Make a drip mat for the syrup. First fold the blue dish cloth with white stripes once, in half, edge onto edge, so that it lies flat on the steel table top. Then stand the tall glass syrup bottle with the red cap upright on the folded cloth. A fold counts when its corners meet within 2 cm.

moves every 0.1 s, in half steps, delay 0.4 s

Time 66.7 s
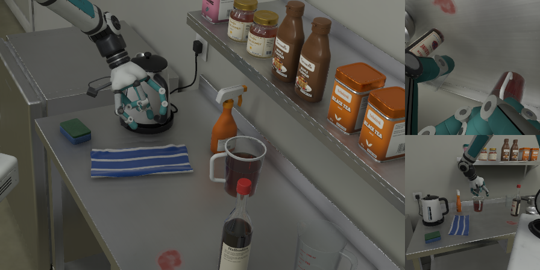C532 R482728624551576460564498577074t500455647i479507587m526536647r473537647l514505612e398622584

R557488400471498466500
R559492402474498468500
R561498408478498473500
R564504418483500480500
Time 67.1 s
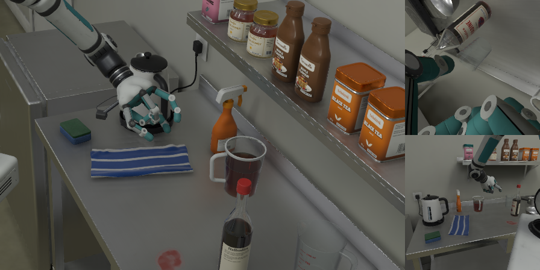C532 R493723602568552448562498579074t500455647i479507587m526536647r473537647l514505612e399621582

R566512429490500487500
R566516439
R561516448
R552516457498500499500
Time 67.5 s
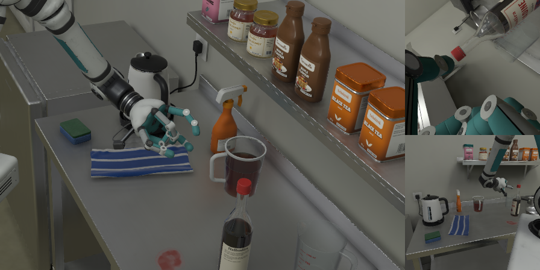C532 R507720582577525441561500580074t500455647i479507587m526536647r473537647l514505612e408624582

R537512470
R520506483
R506502492
hold
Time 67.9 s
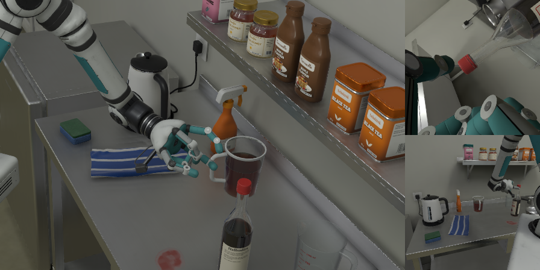C532 R521723568578518440561500580074t500455647i479507587m526536647r473537647l514505612e419629580

R498498499
hold
R502498497
R512502487
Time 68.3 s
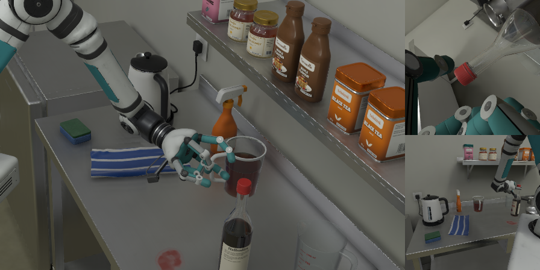C532 R526725564578517440561500580074t500455647i479507587m526536647r473537647l514505612e423631579

R524508478
R536512472
R538514469
R540512467501498498500
R538512469
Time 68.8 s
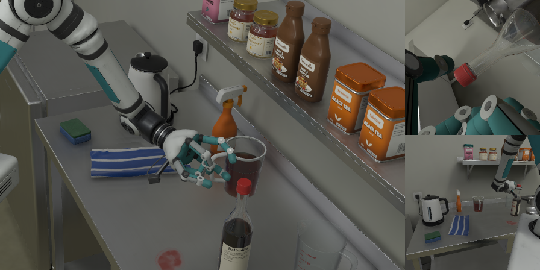C532 R528726563578517440561500579074t500455647i479507587m526536647r473537647l514505612e424631578

R528508476
R518506486
hold
R500498497
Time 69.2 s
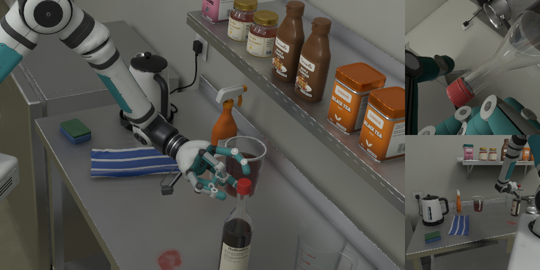C532 R536729557578517440560500580074t500455647i479507587m526536647r473537647l514505612e430635576

hold
hold
Rt500511500m493491500r506491500
Rt500510505m495493503r505493503
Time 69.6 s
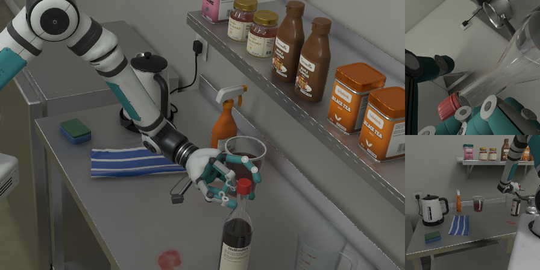C532 R541730553579517441560500580074t500455647i479507587m526536647r473537647l514505611e433637574

Rt500517501m492489498r508489499
Rt500524495m489485494r511485494
Rt500528490m489485493r511485493
Rt500525489m490486493r510486492
Rt500524488m491487491r510486491l506501486
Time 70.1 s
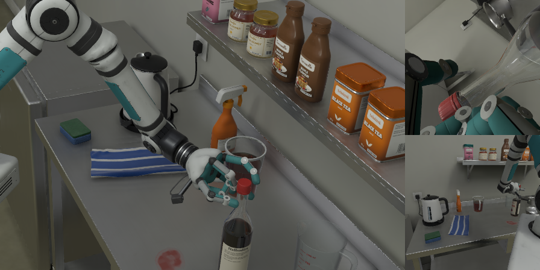C532 R541730553579517441560500580060t500463649i479507587m522531648r477532648l514505611e433637574

Rt500525487m491486491
Rt500525486m492486491r508486492l506501486
R497498500m493486492r506486493
Rt500523485
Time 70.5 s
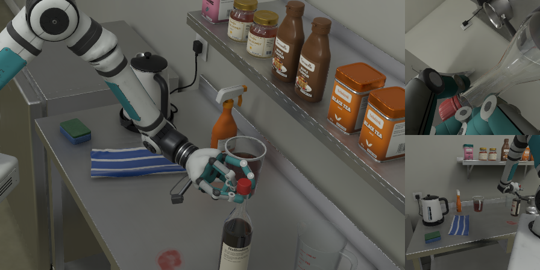C532 R541730553579517441560500580028t500483647i479508587m513519644r486521644l514506611e433637574

Rm494486492r505486493
hold
hold
R496498502
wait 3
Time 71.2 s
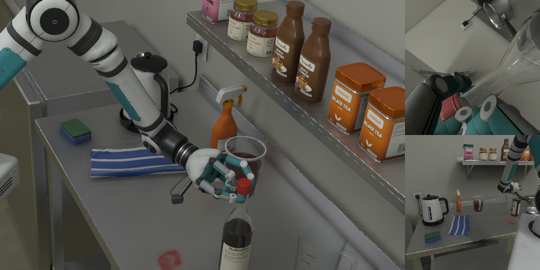C532 R541730553579517441560500580026t500484648i479508587m512519643r487521644l514506611e433637574

R497480500
R495464504
R484450521501498498500
R470448543500494500500
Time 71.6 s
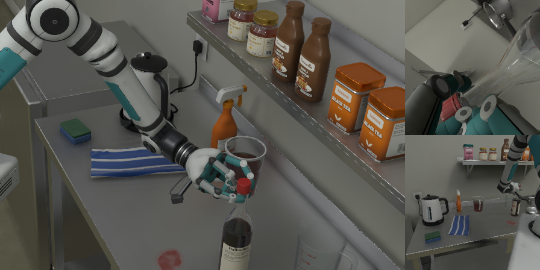C532 R541730553579517441560500580026t500484648i479508587m512519643r487521644l514506611e433637574

R458458563498490499500
R451476578501486498500
R451488586500484500500
R452490584500486500500
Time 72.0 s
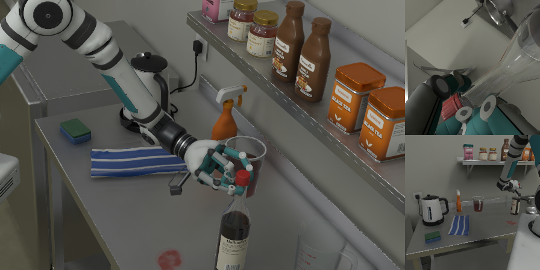C532 R539724556579518442559500581027t500484648i479507586m514519643r488522644l515506610e429634574

R450490583500486500500
R449492582500486500500
R450490583501486498500
R450490583500484500500
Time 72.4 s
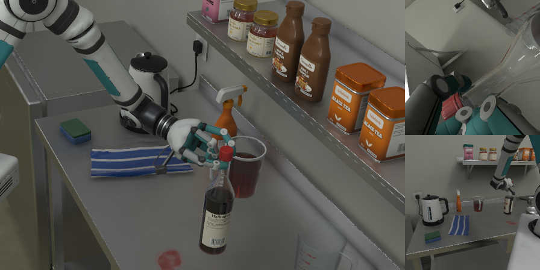C532 R529721574585517450550500586027t500485648i479507586m514519643r488522644l515505610e421629578

R450490583500484500500
R450490583500486500500
R450490583500486500500
R450492583500484500500
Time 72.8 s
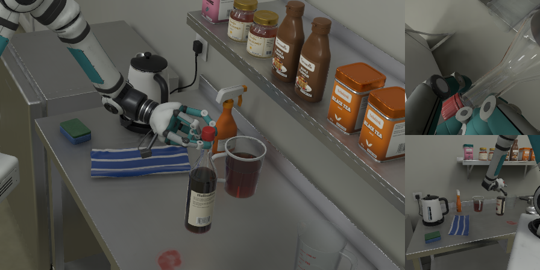C532 R519720593590517460541500591026t500485648i479507586m514519643r489522644l515506610e414627583

R450492583500484500500
R450490583500486500500
R450490583500486500500
R452490581500484500500
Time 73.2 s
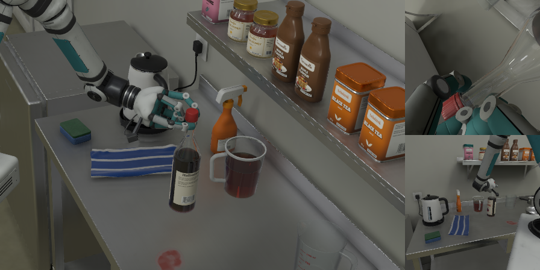C532 R509720612594517470530500595026t500484648i479507586m514519643r489522644l515506610e408626588

R452492581500484500500
R452492581502486501500
R450492583502486501500
R450490583500484500500
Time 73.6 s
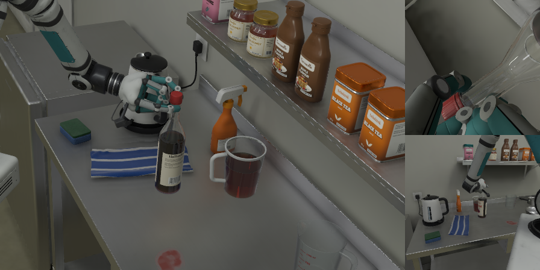C532 R499719631597517481520500598026t500485648i479507586m514519643r489522644l515506610e403626593

R452490581500484500500
R453492580500484500500
R456496575501486498500
R462504564500488500500
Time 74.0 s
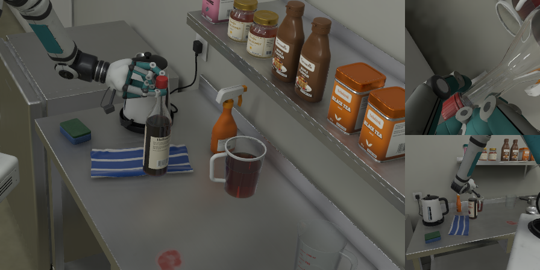C532 R488719650598518491509500600026t500485648i479507586m514519643r489522644l515506610e398627598

R477516538500492500500
R492524514
R498526499
R501516496
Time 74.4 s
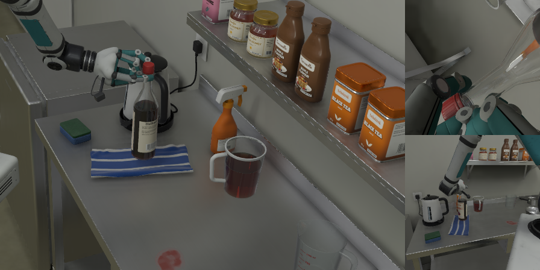C532 R479719667599517502498500600026t500485648i479507586m514519643r489522644l515506610e394629604

R501504496
R500496497l507501484
Rm491487492
hold
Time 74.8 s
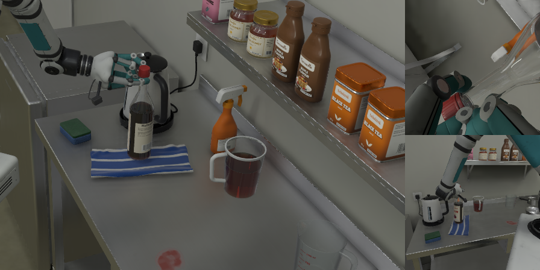C532 R477725671598517504496500600026t500485648i479507586m514520643r488521644l515506610e394633609

hold
R500494497
R501494496
R502494494
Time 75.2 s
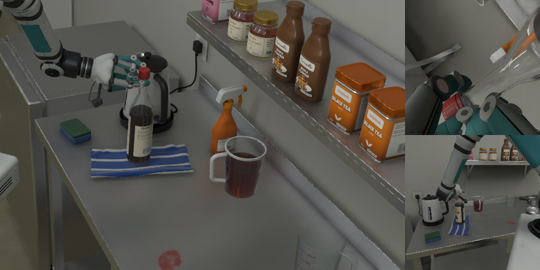C532 R477726671598517504496500600026t500485648i479507585m515519643r489522644l515506609e395634610

hold
hold
hold
R500496497
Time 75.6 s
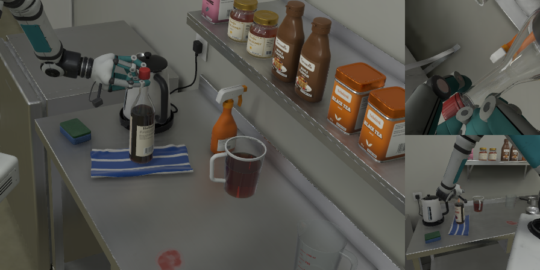C532 R477726671598517504496500600026t500485648i479507585m514519643r489522644l515506609e395634610

R500498497
R500502497
R498502496
R498502496
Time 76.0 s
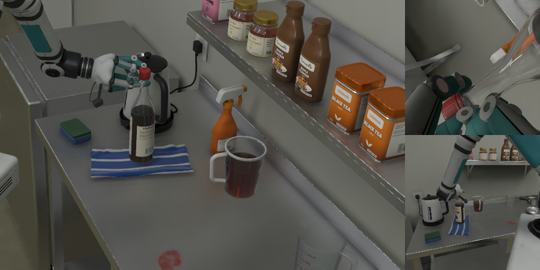C532 R477726671598517504496500600026t500485648i479507585m514519643r489522644l516506609e395634610

R500502497
R500504497
R500502497
R498502499
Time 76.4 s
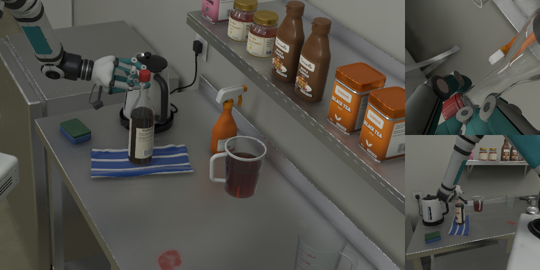C532 R477728671598517504496500600026t500485648i479507585m514519643r489521644l516506609e395634611

R500504497
R500508497
R500492497
hold
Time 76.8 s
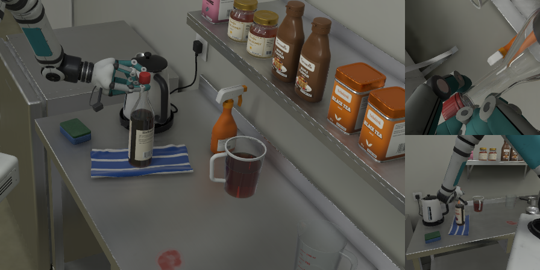C532 R477729671598517504496500600026t500485648i479507585m514519643r489521644l515506609e396635612

hold
hold
R500494497
hold
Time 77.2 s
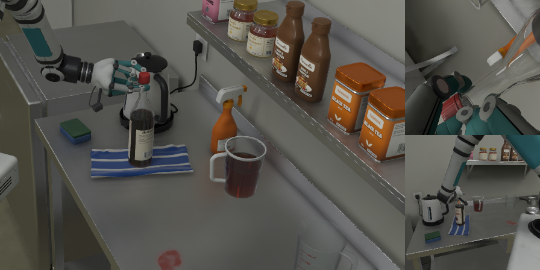C532 R477729671598517504496500600026t500485648i478507585m513519643r489521644l516505609e396636612

Rt500493498m505507499r495507499
Rt500487499r494506498
Rt500484501m505507498r492505498
R500504497t500485500m507510501r491508501
Rt500485499m510513503r489512503
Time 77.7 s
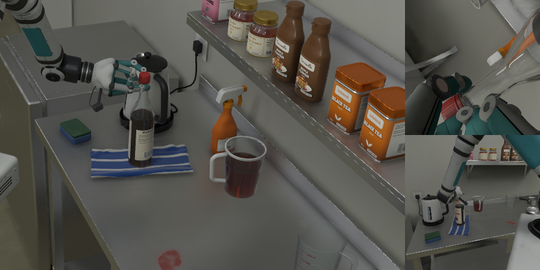C532 R477729671598517504496500600026t500485648i478507585m514519643r489522644l516505609e396636612

Rt500485498m510513504r490512504
Rt500488498m506508503
R501500496t500494499
Rm501501501r499501501
